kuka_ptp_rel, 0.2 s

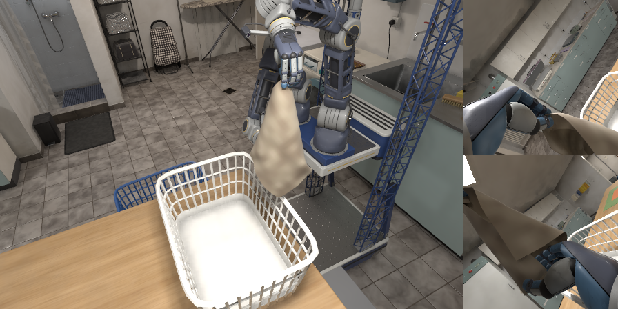R joints -34 32 0 113 135 74 -59, 582 318 1262, -42 89 19, 91 43 0, 37, tips 13 15 104, 18 64 105, 3 64 105, -10 65 102. L joints 36 7 26 64 -49 84 60, 606 368 1509, 6 25 -97, -22 -94 -26, 0, tips 12 -30 105, 18 -41 105, 3 -40 106, -10 -38 103. Torso joints 631. Camera 980 925 1825, -28 -73 -63, -91 41 -6

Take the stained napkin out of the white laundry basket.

R: PTP_REL {A1 -0.29, A2 -0.07, A3 0.18, A4 -0.04, A5 0.36, A6 -0.31, A7 -0.16}
